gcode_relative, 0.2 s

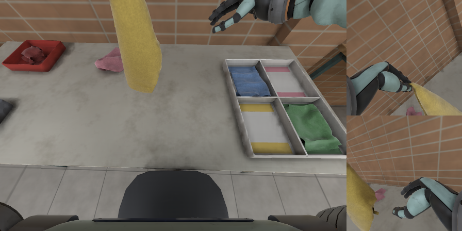R 540 -109 292, 0 82 -57, 100 0 0, 35, tips 13 15 105, 18 63 106, 3 63 105. L 547 121 480, 24 -23 -94, -96 9 -26, 0, tips 12 -33 106, 18 -43 106, 3 -36 104. Base. Head 0 49. Camera 192 0 449, 46 0 -89, 0 -100 0

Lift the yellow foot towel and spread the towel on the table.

T2 G91 G1 X2.0 Y0.1 Z-0.5 A2.1 B-0.9 C-1.0 S0.0
